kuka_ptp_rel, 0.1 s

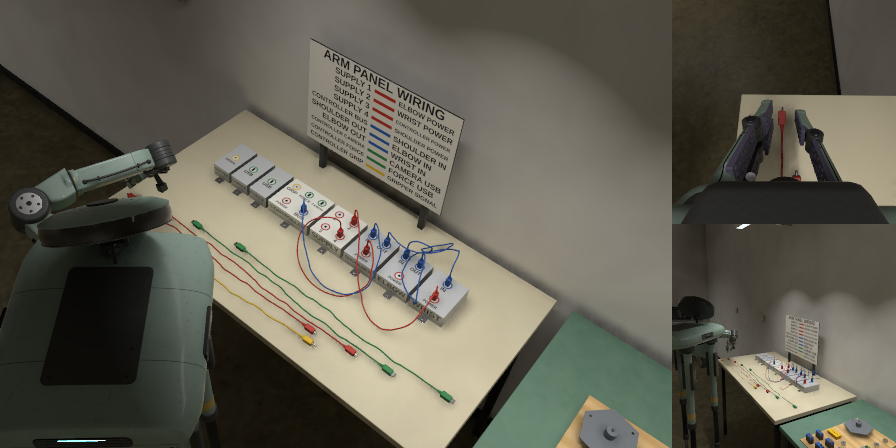R joints -61 112 83 119 -74 -97 -105, 741 106 108, 43 48 -76, 74 -67 0, 28. Torso joints 604. Base. Camera -764 -346 1586, 66 -7 -74, -5 -100 6

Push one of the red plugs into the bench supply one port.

PTP_REL {A1 -0.08, A2 -0.92, A3 1.31, A4 0.49, A5 1.41, A6 0.58, A7 -0.56}
SET_torso({t1 2.9})
